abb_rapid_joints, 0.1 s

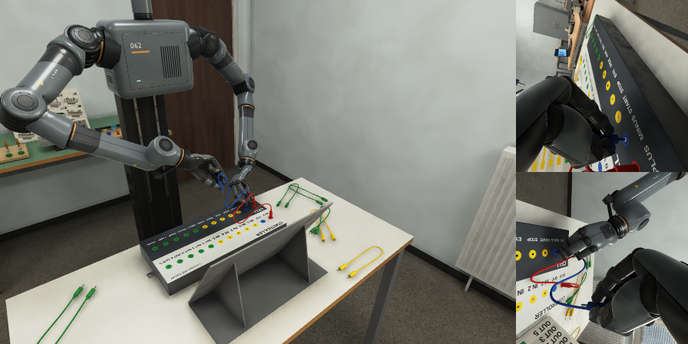R joints 45 55 -92 111 -5 -4 -7, 441 29 243, 65 37 -66, -49 87 0, 4, tips 18 38 124, 25 59 124, 6 58 125, -14 43 56. L joints -10 51 -48 93 -42 10 21, 391 178 92, 57 -1 -82, -10 99 -9, 5, tips 16 -32 124, 24 -52 125, 6 -54 124, -14 -42 56. Torso joints 905. Base. Camera 1216 -447 763, -68 57 -46, 63 77 2
T_ROB_R: MoveAbsJ [44.5,54.8,-92.1,111.2,-5.3,-3.9,-6.7], vmax, fine, tool0;
T_ROB_R: g_MoveTo 4.4;
T_ROB_R: Set_thumb [17.9,37.6,123.6];
T_ROB_R: Set_index [24.6,59.0,124.4];
T_ROB_R: Set_middle [5.6,58.0,124.9];
T_ROB_R: Set_ring [-13.5,42.7,56.3];
T_ROB_L: MoveAbsJ [-9.8,51.0,-47.9,92.6,-41.9,9.6,21.1], vmax, fine, tool0;
T_ROB_L: g_MoveTo 4.5;
T_ROB_L: Set_thumb [15.9,-32.3,123.9];
T_ROB_L: Set_index [23.9,-52.4,125.2];
T_ROB_L: Set_middle [5.6,-54.3,124.4];
T_ROB_L: Set_ring [-13.5,-42.2,56.4];
Set_torso [904.5];
Set_base [0.0,0.0,0.0];

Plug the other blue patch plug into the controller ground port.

T_ROB_R: g_MoveTo 0.0;
T_ROB_R: Set_thumb [19.0,47.6,120.5];
T_ROB_R: Set_index [24.6,54.6,123.0];
T_ROB_R: Set_middle [5.6,53.1,122.8];
T_ROB_R: Set_ring [-13.4,42.3,57.0];
T_ROB_L: MoveAbsJ [-9.7,50.4,-47.9,91.9,-41.9,9.7,20.8], vmax, fine, tool0;
T_ROB_L: g_MoveTo 0.0;
T_ROB_L: Set_thumb [17.8,-45.0,120.4];
T_ROB_L: Set_index [23.1,-45.1,122.4];
T_ROB_L: Set_middle [5.6,-50.3,122.4];
T_ROB_L: Set_ring [-13.3,-41.4,56.9];
Set_base [-0.2,0.0,0.0];
